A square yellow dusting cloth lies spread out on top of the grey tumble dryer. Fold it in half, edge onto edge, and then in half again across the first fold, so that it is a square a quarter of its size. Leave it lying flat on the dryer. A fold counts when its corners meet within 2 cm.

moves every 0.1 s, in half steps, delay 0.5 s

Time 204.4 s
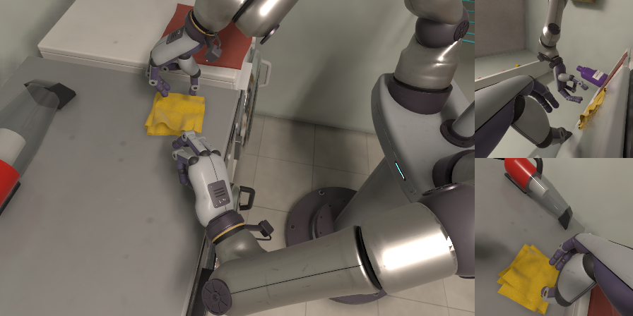C556 R472627377504600503400503508040t516524637i525580638m505579638r489531588 L480627330438544565501583444041t517477637i525420638m505420638r489469588

R514508512512492534500t500501500i500500501m500499500r500500501
R514508512512492534500t502518494i499492497m500491496r500499496
R512510512512494532500t500501500i500498500m500499500r500500499
R510512512512494532500t499493502i500502501m500503502r500501501
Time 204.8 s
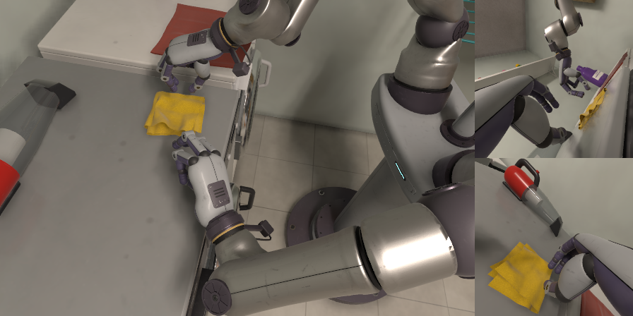C556 R475628381476596513403476501016t517537635i524569637m506569636r489530587 L480627330438544565501583444041t517477637i525420638m505420638r489469588

R510512512512494532500
R508510510512492532500m500503501
R506510508512494530500i500501500
R504508506510496524500
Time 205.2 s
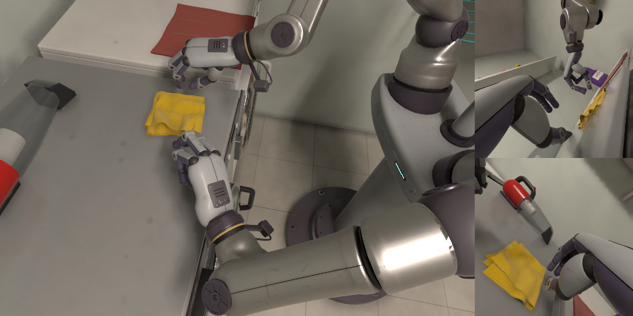C556 R478629384452586519412453493004t518544633i524565636m505564635r489530586 L480627330438544565501583444041t517477637i525420638m505420638r489469588

R502504502506498514500
R500502502
hold
R500502500500500500500
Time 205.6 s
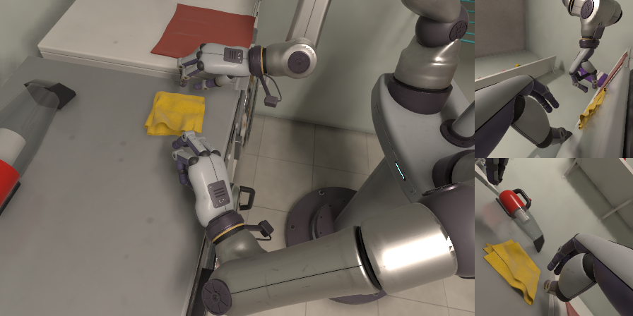C556 R479631386433571522426435484020t516533636i524569638m506570638r489531588 L480627330438544564501583444041t517477637i525420638m505420638r489469588

R500500500
Rt500497500i500503500m500503500
R498498496496498492500t500495500i500505500m500505500
R494496492490498484500
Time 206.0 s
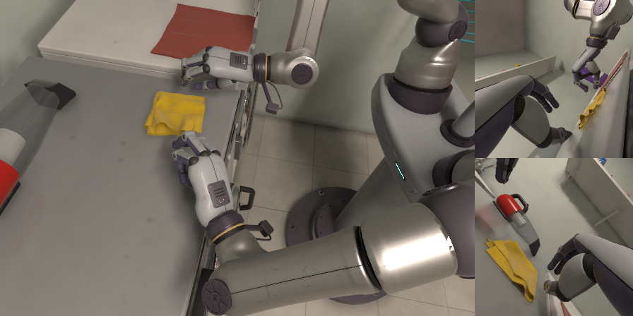C556 R479631386428566523430431482020t516533636i524570638m506570638r489531588 L480627330438544564501583444041t517477637i525420638m505420638r489469588

R492492488486498480500
R492492486482498476500
R492496486482496474500
R492500486482496474500
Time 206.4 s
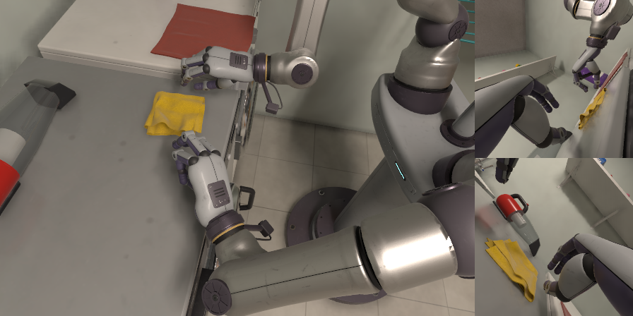C556 R479631386430568522429432482026t516531636i524572638m506573638r489531588 L480627330438544564501583444041t517477637i525420638m506420638r489469588

R492502488482496474500
R492504488482496474500
R492506492484496478500
R494510494488496482500
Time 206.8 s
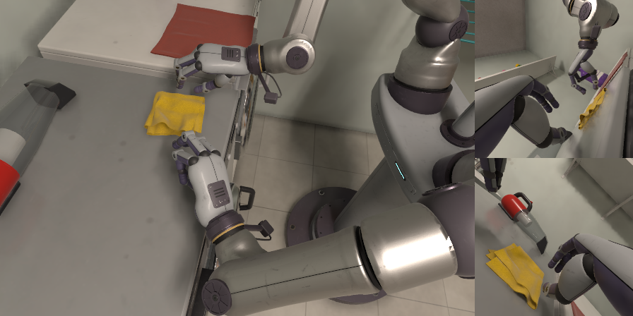C556 R478631383442581512418443488030t516528636i525575638m505575638r489531588 L480627330438544564501583444041t517477637i525420638m506420638r489469588

R498520496492498490500
R500530498
R500528500
hold
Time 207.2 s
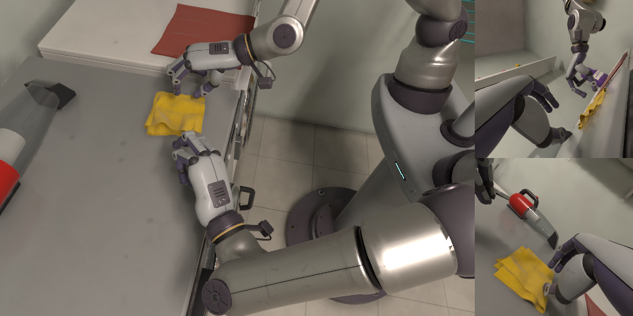C556 R477632380458591500409458492030t516528636i525575638m506575638r489531588 L480627330438544564501583444041t517477637i525420638m506420638r489469588

R500494500
R496480500t500498501
R476478502t500498501
R460486502
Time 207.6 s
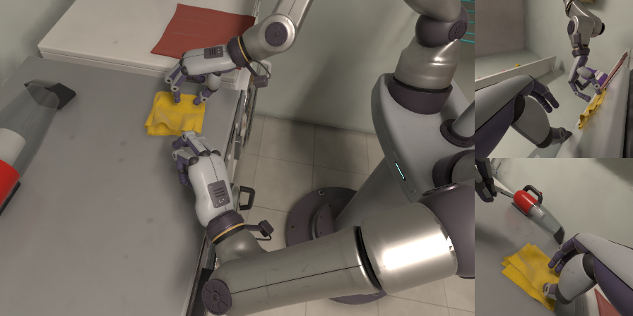C556 R477637379462593497408462492029t516530636i525575638m506575638r489531588 L480627330438544564501583444041t517477637i525420638m506420638r489469588

R468508502
R488524500
R498526500
Rt500501500
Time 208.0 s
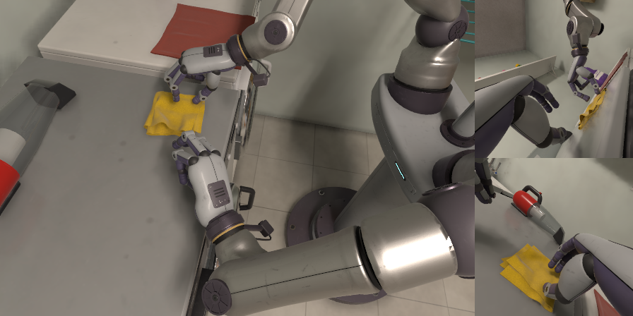C556 R475634379462593497408462492031t516528637i525575638m505575638r489531588 L480627330438544564501583444041t517477637i525420638m505420638r489469588

R502494500t501500500
R498482500
R476478502
R458486504
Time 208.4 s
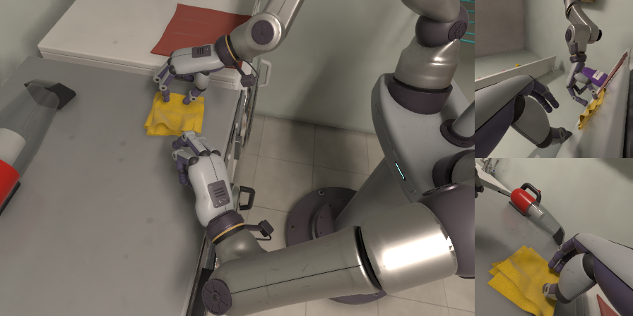C556 R470637379462593497408462492030t516528637i525575638m506575638r489531588 L480627330438544564501583444041t517477637i525420638m505420638r489469588

R468506504
R488522502
R500524500500500500500
R500512500
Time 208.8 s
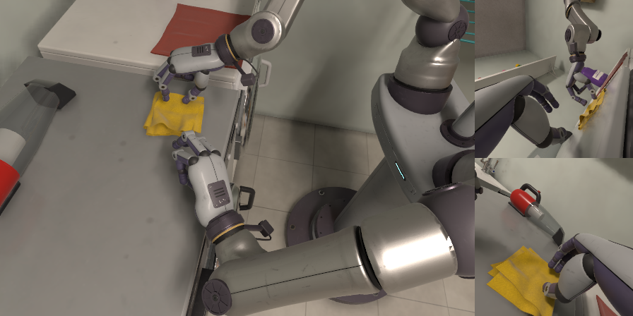C556 R470635379462593497408462492030t517529637i525575638m505575638r489531588 L480627330438544564501583444041t517477637i525420638m505420638r489469588

R500494500
R496482502t499499500
R470476518
R446478531
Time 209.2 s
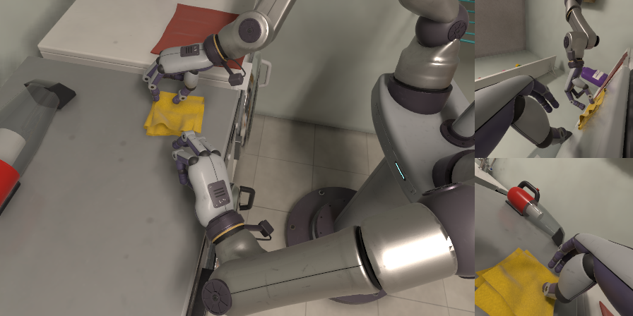C556 R464637380463593497408463492030t517529637i525575638m506575638r489531588 L480627330438544564501583444041t517477637i525420638m505420638r489469588

R460504524
R486526508
R498528502
R500512500
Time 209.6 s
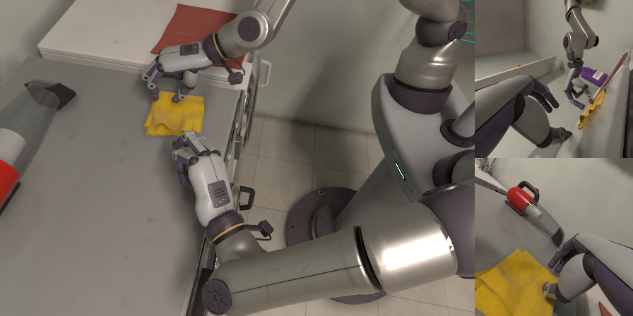C556 R462634381463593497408463492030t516528637i525575638m506575638r489531588 L480627330438544564501583444041t517477637i525420638m505420638r489469588

R500492498
R500476496t500499500
R498474482
R498484468
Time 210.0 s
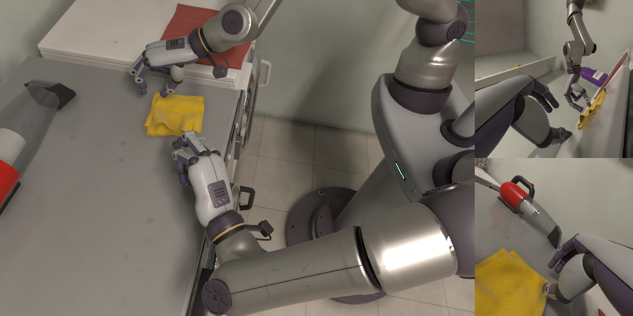C556 R457637385463593497408463492030t516528637i525575638m506575638r489531588 L480627330438544564501583444041t517477637i525420638m506420638r489469588

R498510474
R498528490
R500528500
R500512500
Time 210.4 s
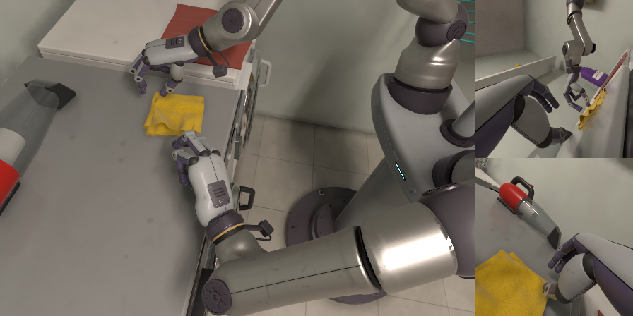C556 R456634383463593497408463492031t516528637i525575638m505575638r489531588 L480627331438544564501583444041t517477637i525420638m505420638r489469588

R500492500
R500478500
R500480500
hold
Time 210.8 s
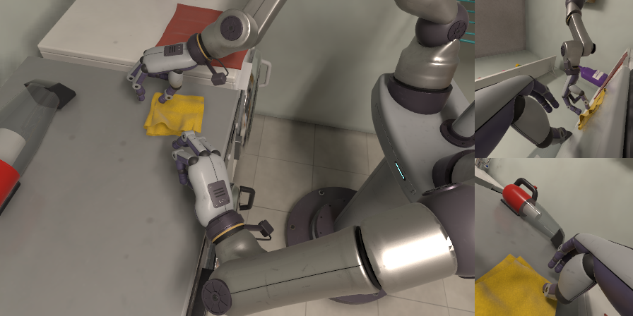C556 R456637380463593497408462492031t516528637i525575638m505575638r489531588 L480627330438544564501583444041t517477637i525420638m506420638r489469588

hold
R500494480
R498494464
R498510472
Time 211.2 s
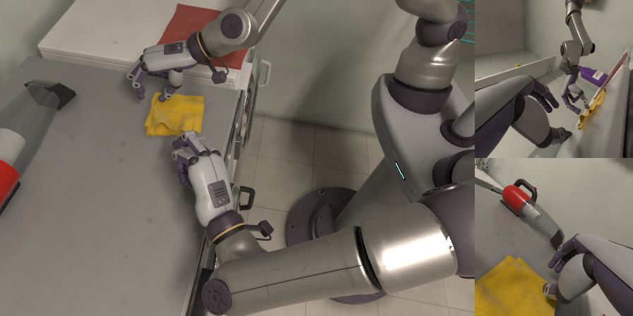C556 R456634380463593497408462492030t516528637i525575638m505575638r489531588 L480627330438544564501583444041t517477637i525420638m505420638r489469588

R498526490
R500526500
hold
R500492500
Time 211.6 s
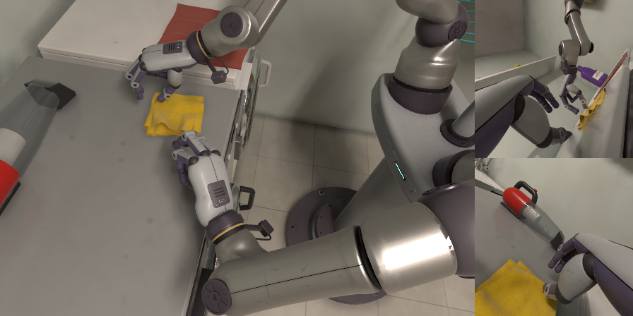C556 R456633376463593497408462492030t516528637i525575638m505575638r489531588 L480627330438544564501583444041t517477637i525420638m506420638r489469588

R500478500500500498500
R502466500500504492500
R508462500500506484500
R524462494500508476500
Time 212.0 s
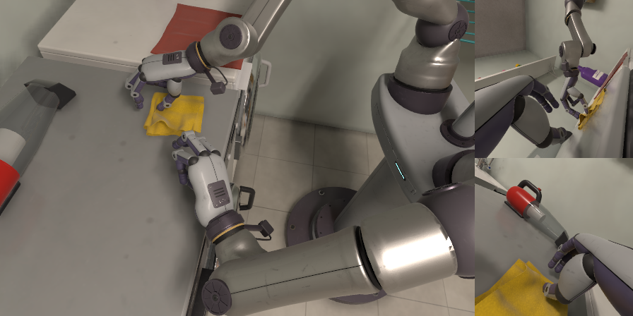C556 R456637375462593497408462492030t516529636i525575638m506575638r489531588 L480627330438544564501583444041t517477637i525420638m506420638r489469588

R540460492502510472500
R554470487502510470500
R558482487502512470500
R546494488502510472500
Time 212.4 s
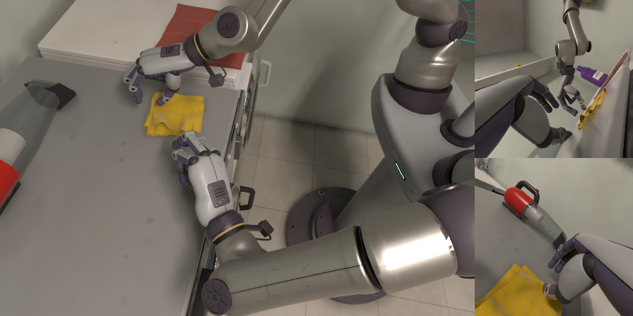C556 R457631375468595497405468495031t516528637i525575638m506575638r489531588 L480627330438544564501583444041t517477637i525420638m506420638r489469588

R532500490502508476500
R516504494502504486500
hold
hold
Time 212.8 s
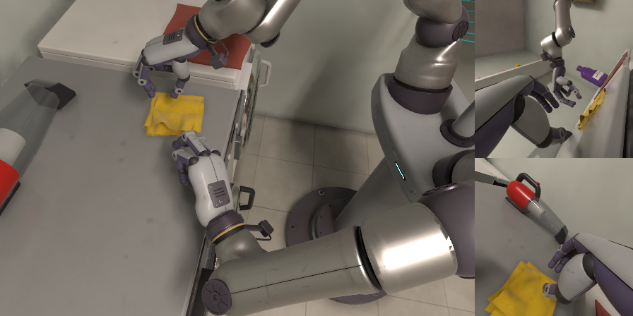C556 R466625373486599499401486501031t516528637i525575638m505575638r489531588 L480627330438544565501583444041t517477637i525420638m505420638r489469588

R500500500
R500500498t500497500i500503500m500503500 L498500500
R498498490t500491500i501509500m500509500 L492498494
R496498480500498498500t500486500i501514500m500513500 L486498488
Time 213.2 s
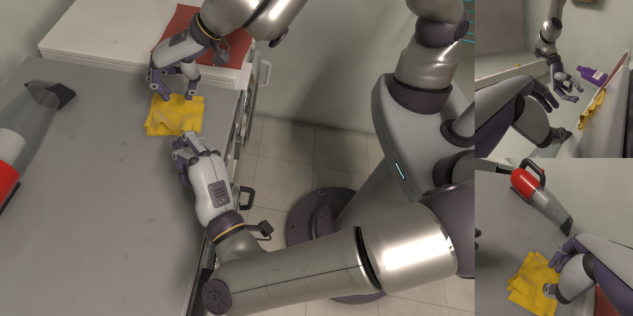C556 R472625371500600500400500505031t516528637i525575638m506575638r489531588 L480627330438544564501583444041t517477637i525420638m505420638r489469588

R492500470500496498500t500488500i501512500m500512500 L480498484
R490504462500496500500 L472498482
R490508460500496500500 L468498484
R488510458500496500500 L466498484
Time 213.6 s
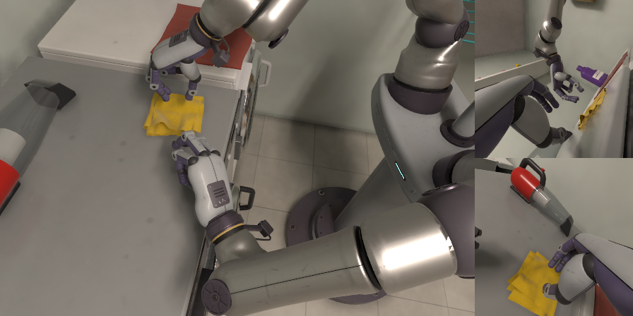C556 R472625371500600500400500506034t516526637i525577638m506577638r489531588 L480627330438544564501583444041t517477637i525420638m505420638r489469588

R488518462500496500500 L464498488
R490526466500496500500 L464498490
R494530476498496500500 L466500494
R496530484498496500500 L470500496
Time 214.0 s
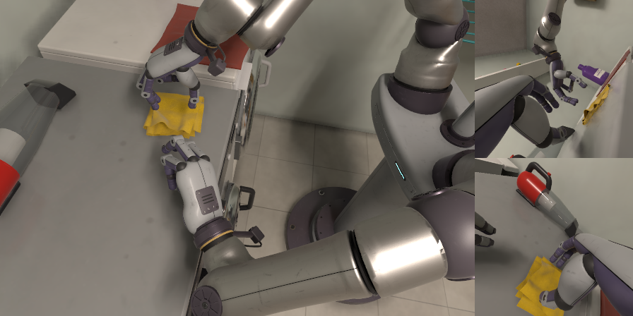C556 R471625364500600500400500503061t516513637i526590638m506590638r489531588 L475627327438544565501583444041t517477637i525420638m505420638r489469588

R498526494 L476500498
R498518496500498500500 L484502498
L492502498
hold
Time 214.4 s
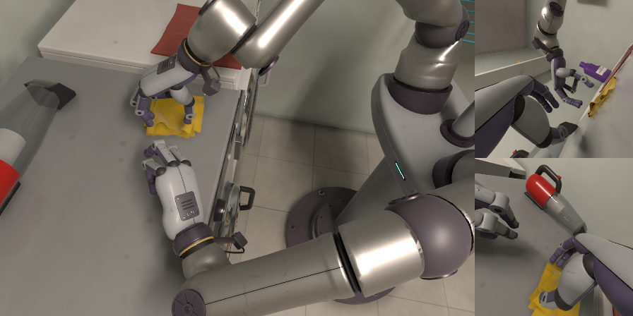C556 R469631356501600500400501500062t516512637i526590638m505591638r489531588 L467627324438544565501583444041t517477637i525420638m505420638r489469588

R500500500
hold
R500502502t501501500i500499500m500499500
R498508504500498500500
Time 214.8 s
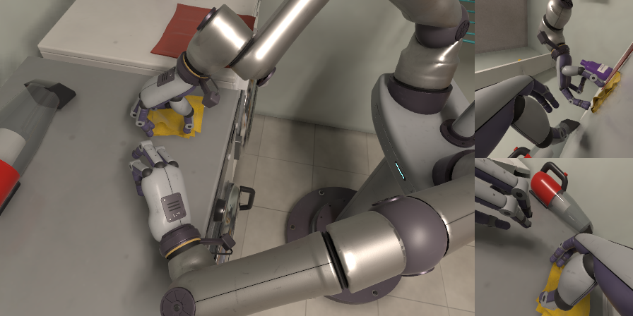C556 R468635355501600500400501498062t516512637i526590638m505591638r489531588 L463627324438544565501583444041t517477637i525420638m506420638r489469588

R496514504
R498518502
R500518502
R500514502
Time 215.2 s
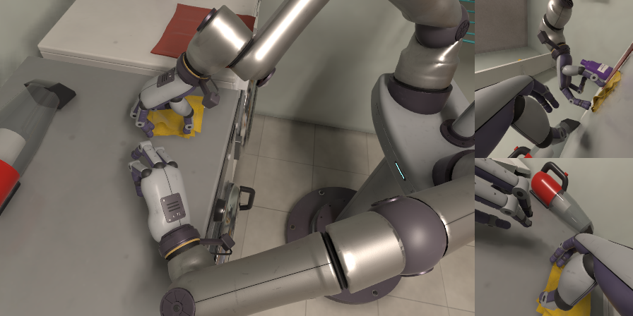C556 R468635355501600500400501498061t516513637i526590638m506591638r489531588 L463627323438544564501583444041t517477637i525420638m506420638r489469588

R498510500
R498506500
R500504500
hold
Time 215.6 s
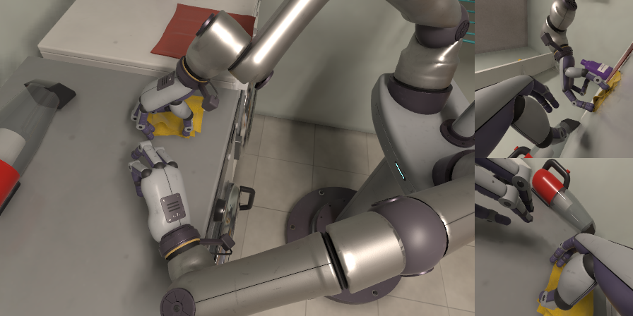C556 R468638355501600500400501497060t517513637i526589638m506590638r489531588 L463627323438544564501583444041t517477637i525420638m505420638r489469588

hold
R502506500500500502500m500502500
R502508500500500504500
R502506500500500504500m500502501
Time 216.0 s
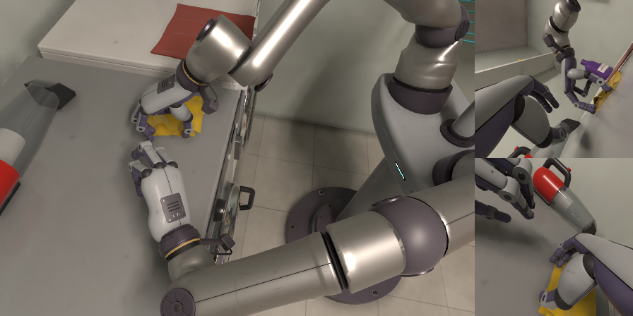C556 R467639355501600500400501497059t517513637i526589638m506589637r489531588 L463627323438544564501583444041t517477637i525420638m505420638r489469588

Rt500497500i500503500m500505501
R504506500m500505501
R506506500t500496500
R508506500t500492500i500504500m500507500
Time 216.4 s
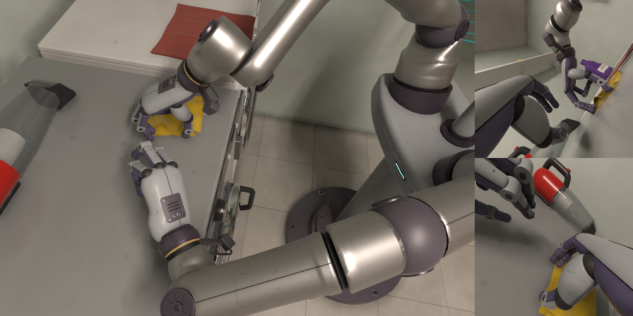C556 R468640355499600500400499497060t517513637i526589638m505589637r489531588 L463627323438544564501583444041t517477637i525420638m505420638r489469588

R508506500t500494500i500502500m500505500
R508506500t500490500i500505500m500508500
R506506500t500493500i500502500m500505500
R506506500t500490500i501506500m500509500
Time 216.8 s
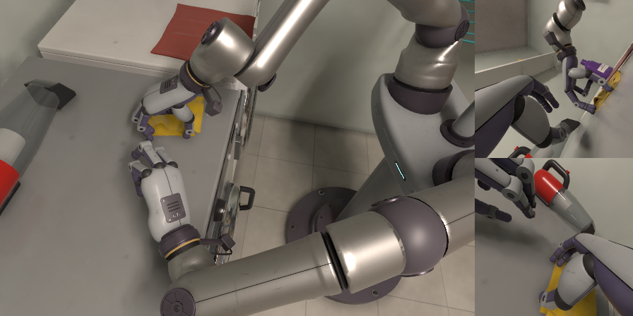C556 R468640355498600500400498497063t517513636i526592638m505592638r489531588 L463627323438544564501583444041t517477637i525420638m506420638r489469588

R508506500t500492500
Ri500503500
R502504500t501499500i500499500
Rt501510501i500496500m500495500r500499499
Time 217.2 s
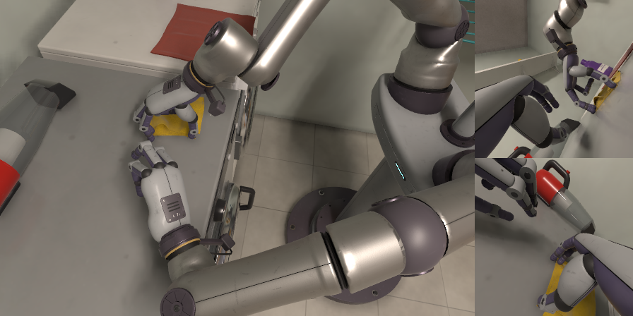C556 R469640355498600500400498497076t516505637i527596638m505599638r489531588 L463627323438544564501583444041t517477637i525420638m506420638r489469588

Rt501520501i499491501m500489500r500498495
Rt501529499i499488500m500485499
R500506500t501521499r500499495
Ri499493499m500492499r500499495
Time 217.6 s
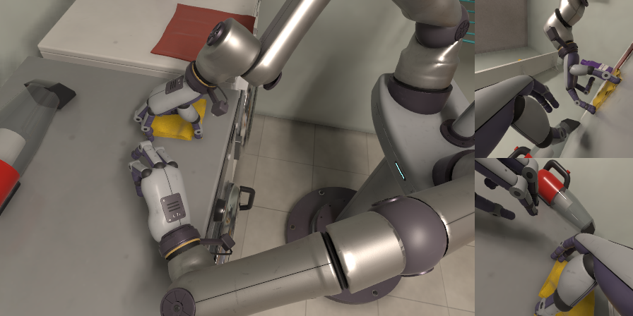C556 R470640355498600500400498497089t516498637i527601638m506605638r489531588 L463627323438544564501583444041t517477637i525420638m505420638r489469588

Rt501505499i499492499m500492500r500499495
Rt500501499r500499495
Rr500499495
Rt500499500i500498500m500498500r500500496
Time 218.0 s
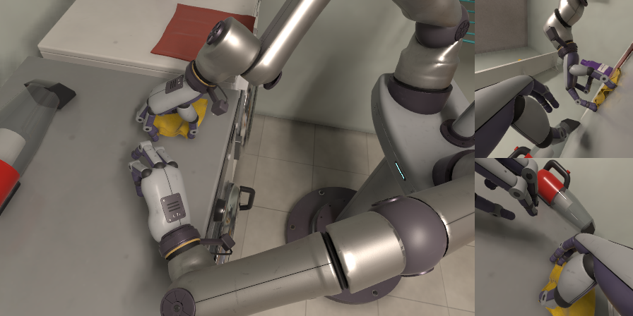C556 R471640355498600500400498497052t517522637i526588638m506591637r489529583 L463627323438544564501583444041t517477637i525420638m506420638r489469588

Rt500498501m500499501r500501498
Rr500501502
Rt500498501r500501505
Rr500501506
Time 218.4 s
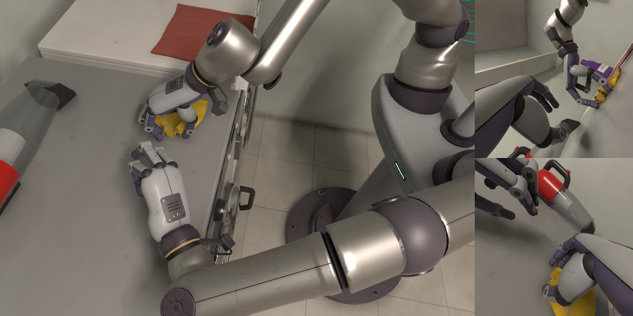C556 R470640355498600500400498497041t517525636i525581637m505584637r489528576 L463627323438544564501583444041t517477637i525420638m505420638r489469588

Rm500499500r500501506
hold
Rt500498500m500500501r500500503
Rt500491501i501507501m500506501r500500503
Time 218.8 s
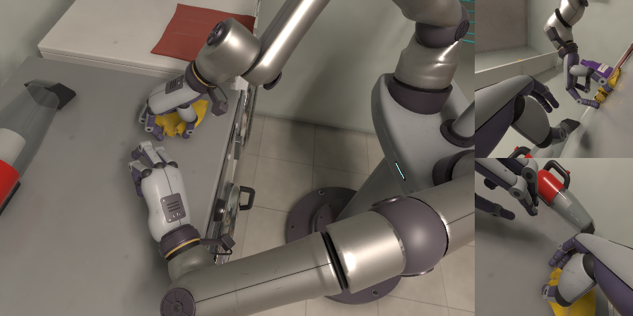C556 R470640355498600500400498497041t517524636i525579637m506583637r489529577 L463627323438544564501583444041t517477637i525420638m506420638r489469588

Rt500482501i502517501m500515501r500501504
Rt500479500i502521500m500519500r500501504
Rt500481500m500516500r500501503
Rt500486499m500511499
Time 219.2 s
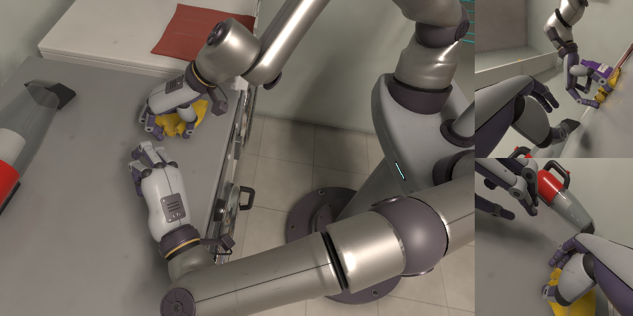C556 R470640355498600500400498497041t517524636i525579637m506583637r489530583 L463627323438544564501583444041t517477637i525420638m506420638r489469588

Rt500491499m500507499
hold
R500502500t500494499i500504500m500505500
R500498500
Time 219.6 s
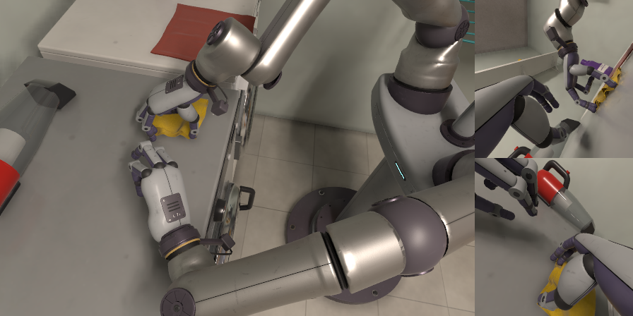C556 R470640356498600500400498497080t517504637i527600638m505600638r489530587 L463627323438544564501583444041t517477637i525420638m505420638r489469588

R500492500t500494499i500505500m500505500
R500482500t500497500m500504500
R500472500t500502501m500499501
R502464506t500504501
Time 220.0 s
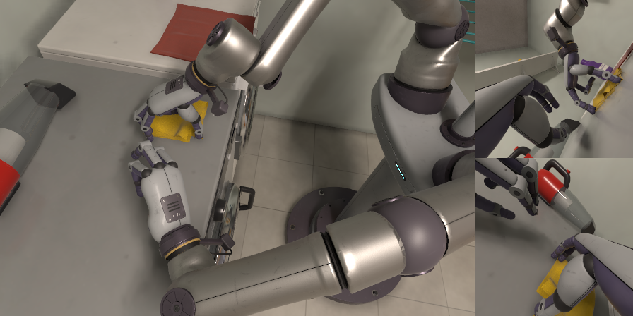C556 R470640356498600500400498497094t516495636i527603638m506607637r489531588 L463627323438544564501583444041t517477637i525420638m506420638r489469588

R504466510t500504501m500497500
R502480508m500498500
hold
hold
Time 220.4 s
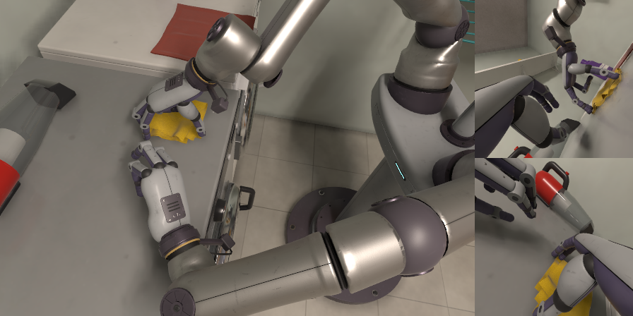C556 R470637356498600500400498497104t516490636i528608638m505612637r489531588 L463627323438544564501583444041t517477637i525420638m505420638r489469588

Rt500501500i500498500m500499500
Rt500506500i499493500m500493500
Rt500512500i499488500m500488500
Rt500511500i499488500m500488500
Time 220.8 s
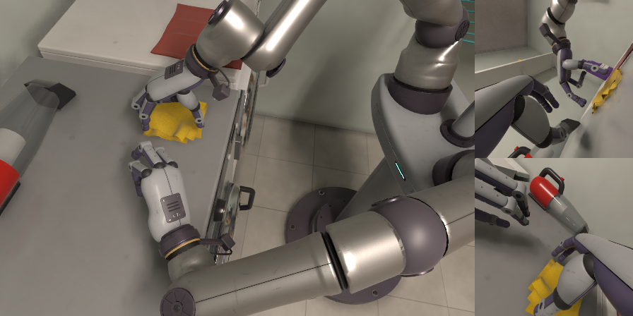C556 R471632357498600500400498497098t516494637i528608638m505608638r489531588 L463627323438544564501583444041t517477637i525420638m506420638r489469588

Rt500511500i499488500m500488500
Rt500511500i499495500m500490500
Rt500503500i500495500m500495500
Rt500502500i500496500m500497500
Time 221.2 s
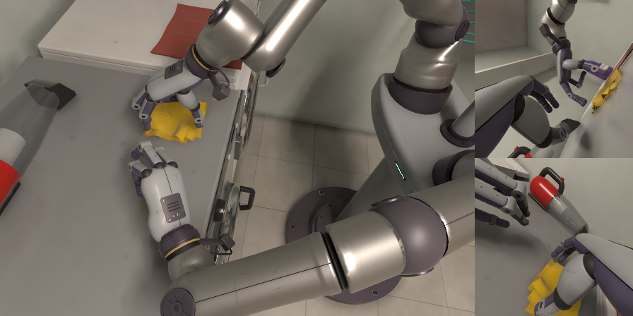C556 R471632357498600500400498497084t516501637i527601638m505601638r489531588 L463627323438544564501583444041t517477637i525420638m505420638r489469588

Rt500499500i500499500
Rt500509499i500497500m500495499r500499498
Rt500502500i500499500m500499500r500500501
Rt500501500m500501500r500500501
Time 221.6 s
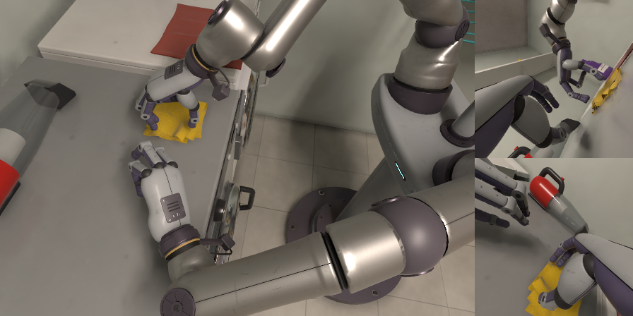C556 R471632357498600500400498497060t516513637i526590638m505589638r489531588 L463627323438544564501583444041t517477637i525420638m505420638r489469588

hold
R492500496m500501500
R480502492500502498500
R474502488500504498500
